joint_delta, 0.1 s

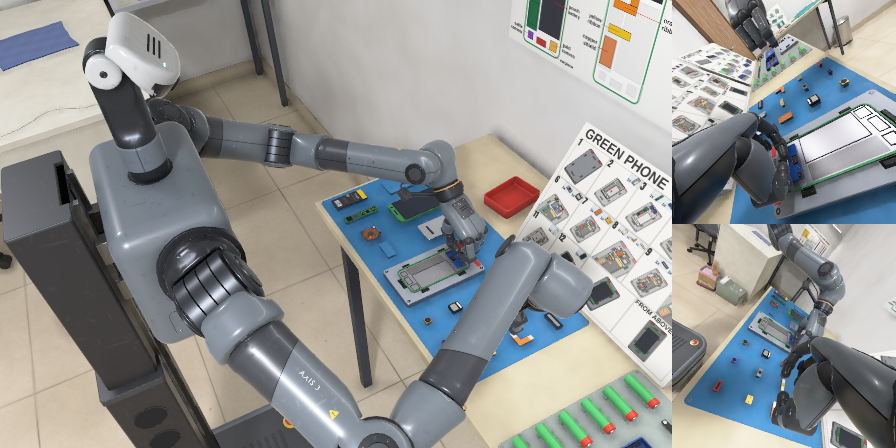R joints 22 63 -14 105 98 -81 -53, 521 -280 110, 0 1 -100, 15 99 1, 9, tips 17 28 107, 25 64 109, 6 44 75, -13 40 67. L joints 48 24 -49 83 70 -63 -28, 585 -51 20, -2 -2 -100, -20 98 -1, 0, tips 17 -36 107, 25 -55 109, 6 -45 64, -13 -42 57. Torso joints 682. Base. Camera 71 -787 981, 23 69 -69, 91 -41 -11

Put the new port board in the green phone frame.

R500500500500500500500501t500500500i500500500m500500500r500500500 L497500499499499503498500t501495498i500504497m500500500r500500500 B500500500
